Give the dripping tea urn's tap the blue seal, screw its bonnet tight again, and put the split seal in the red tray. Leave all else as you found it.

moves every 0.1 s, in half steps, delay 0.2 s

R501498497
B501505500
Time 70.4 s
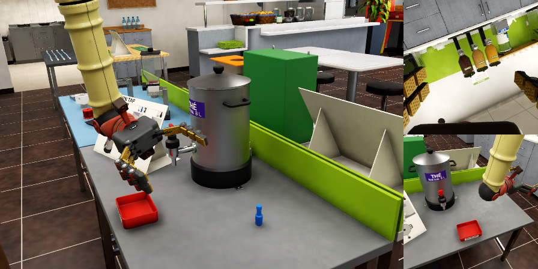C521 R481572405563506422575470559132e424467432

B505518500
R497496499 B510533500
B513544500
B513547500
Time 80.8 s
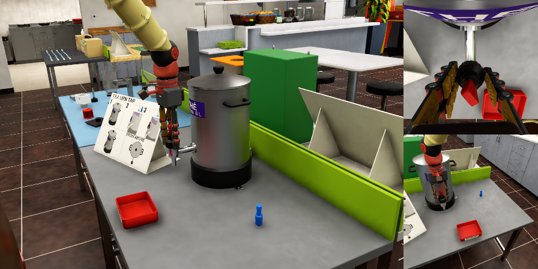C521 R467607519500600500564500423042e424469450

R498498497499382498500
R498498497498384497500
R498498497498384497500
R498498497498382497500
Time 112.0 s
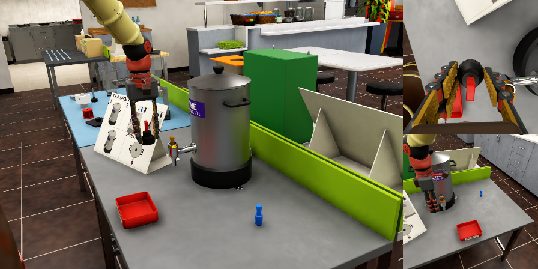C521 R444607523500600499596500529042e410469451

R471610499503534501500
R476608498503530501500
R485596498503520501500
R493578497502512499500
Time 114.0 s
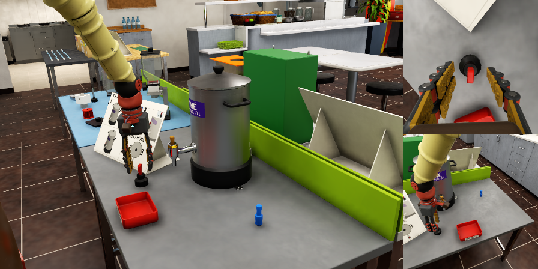C521 R437626524502600506600498496054e408477454

R516436476530518491500
R520440471530518491500
R521444469530518491500
R521444466530518491500
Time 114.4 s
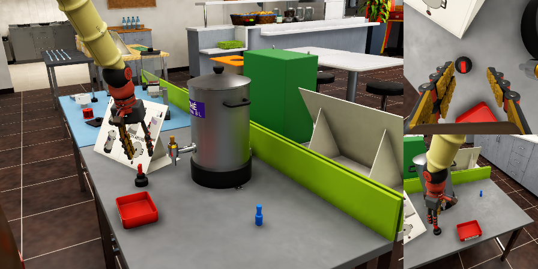C521 R441613520512596527598493482053e406462443

R523446465530518491500
R527448467532518490500
R531452470531518493500
R538456474531518493500
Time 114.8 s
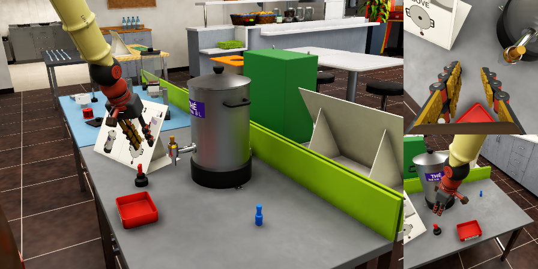C521 R445602514523587544594492467034e404454432

R548460483531520493500
R552470489530518491500
R553478496528518492500
R544488499524514493500
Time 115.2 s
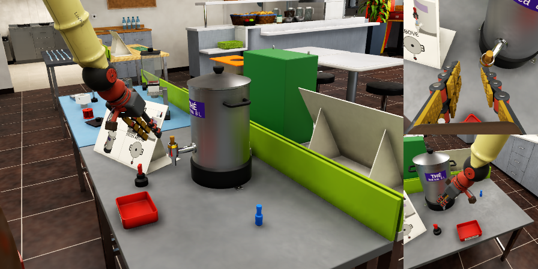C521 R454595510533574559589497454034e406452426

R532492502517510494500
R515496498510504497500
hold
hold
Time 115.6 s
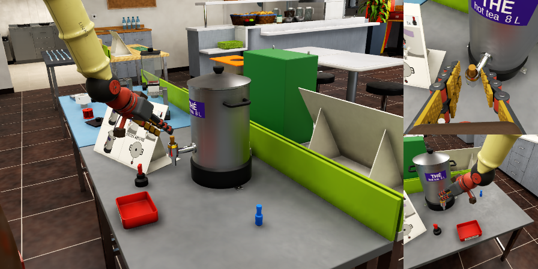C521 R461594511540565565585500447034e408455426

R499496498
R500500500
R508510509
R513522518500500500491
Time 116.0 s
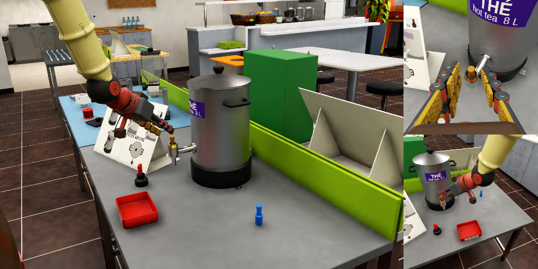C521 R461594511540564565585500447034e409455426

R516526523
R514522519
R513516518
R511512514
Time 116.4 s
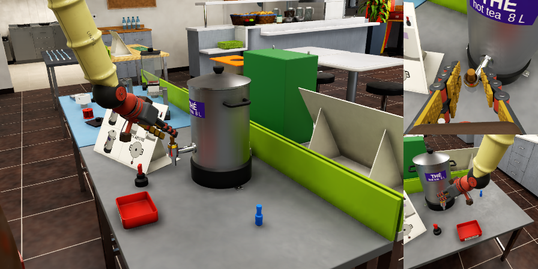C521 R464599516540565565585500447029e411461430

R507506508
hold
hold
R498496497500500500475
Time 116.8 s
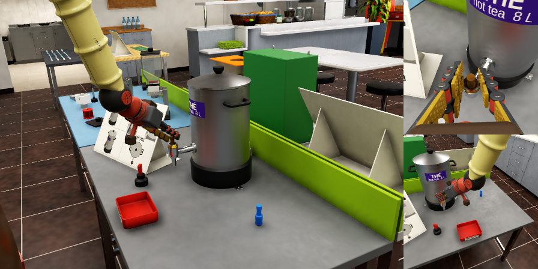C521 R466602518540565565585500447025e412463432

hold
hold
hold
hold
